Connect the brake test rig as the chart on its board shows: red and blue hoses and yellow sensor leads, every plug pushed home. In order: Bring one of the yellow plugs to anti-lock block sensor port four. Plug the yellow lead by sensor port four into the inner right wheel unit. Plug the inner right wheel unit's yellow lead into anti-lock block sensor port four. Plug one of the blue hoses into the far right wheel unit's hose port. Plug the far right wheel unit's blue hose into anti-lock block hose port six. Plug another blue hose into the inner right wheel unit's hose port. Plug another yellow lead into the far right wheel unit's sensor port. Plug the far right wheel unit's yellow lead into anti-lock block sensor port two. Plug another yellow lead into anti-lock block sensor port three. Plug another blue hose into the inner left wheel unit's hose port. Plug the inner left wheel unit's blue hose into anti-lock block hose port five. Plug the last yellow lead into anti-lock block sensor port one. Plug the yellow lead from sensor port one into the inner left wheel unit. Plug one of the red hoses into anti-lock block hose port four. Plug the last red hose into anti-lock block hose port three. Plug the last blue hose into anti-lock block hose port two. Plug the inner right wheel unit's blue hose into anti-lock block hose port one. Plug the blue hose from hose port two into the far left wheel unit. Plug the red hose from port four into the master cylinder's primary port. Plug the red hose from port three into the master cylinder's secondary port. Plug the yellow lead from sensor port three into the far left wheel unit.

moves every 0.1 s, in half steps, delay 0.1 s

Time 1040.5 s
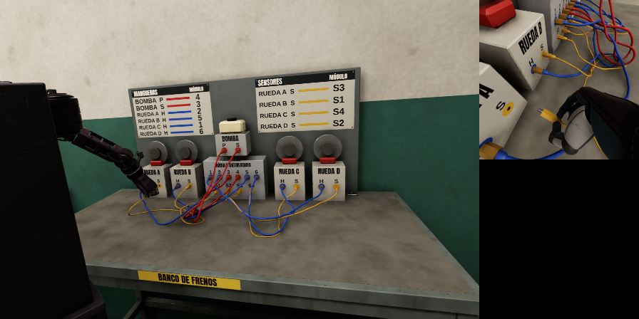C513 R400591520476578558585545474001t515528590i516546592m505538552r491536547l482535542e345506472

R498498502
hold
hold
hold
R500502502500498500500
R499504506498496502500
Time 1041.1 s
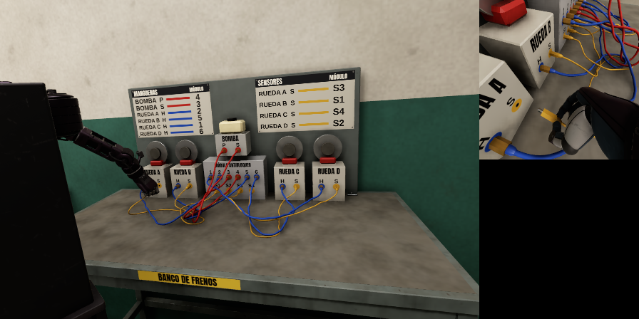C513 R400591522475578557586545476001t515528590i516546592m505538552r491536547l482535542e346506473

R501506510496494502500
R501506514494494503500
R503504516494494501500
R504502518494494501500
R506500518494494503500
